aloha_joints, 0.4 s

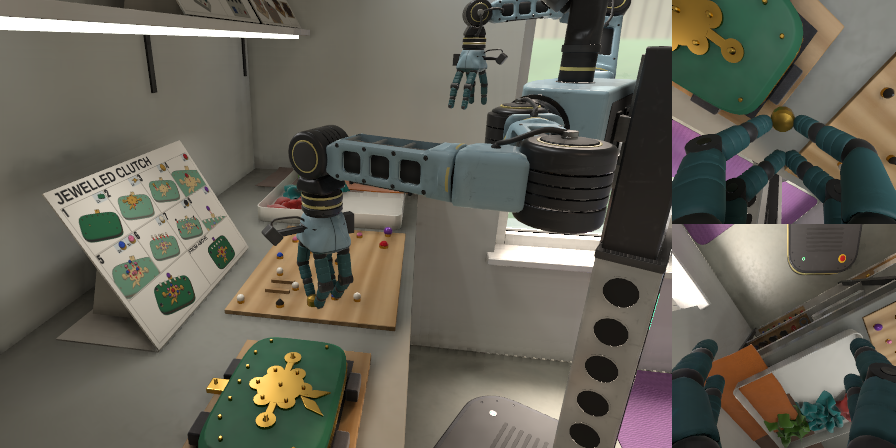R joints -1 140 24 114 -36 85 123, 365 -248 327, 0 0 -100, 0 100 0, 112, tips 19 -66 131, 19 66 131, -19 66 131, -19 -66 131. L joints 89 124 -89 122 -88 90 -27, 242 514 116, -1 -2 -100, 90 -43 0, 17, tips 18 15 131, 19 -18 131, -19 -4 131, -19 7 131. Torso joints 627. Base. Camera -167 1001 476, 58 -73 -36, -78 -62 0
[1.548, 2.165, -1.553, 2.131, -1.539, 1.574, -0.478, 0.15, 0.018, 0.015, 0.131, 0.019, -0.018, 0.131, -0.019, -0.004, 0.131, -0.019, 0.007, 0.131, -0.020, 2.446, 0.422, 1.991, -0.635, 1.480, 2.154, 1.00, 0.019, -0.066, 0.131, 0.019, 0.066, 0.131, -0.019, 0.066, 0.131, -0.019, -0.066, 0.131, 0.627, 0.000, 0.000, 0.000]

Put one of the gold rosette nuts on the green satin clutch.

[1.568, 2.156, -1.567, 2.021, -1.544, 1.583, -0.228, 0.02, 0.018, 0.011, 0.130, 0.019, -0.011, 0.129, -0.019, 0.004, 0.127, -0.019, 0.000, 0.127, -0.020, 2.446, 0.421, 1.994, -0.636, 1.477, 2.154, 1.00, 0.019, -0.066, 0.131, 0.019, 0.066, 0.131, -0.019, 0.066, 0.131, -0.019, -0.066, 0.131, 0.628, 0.000, 0.000, 0.000]
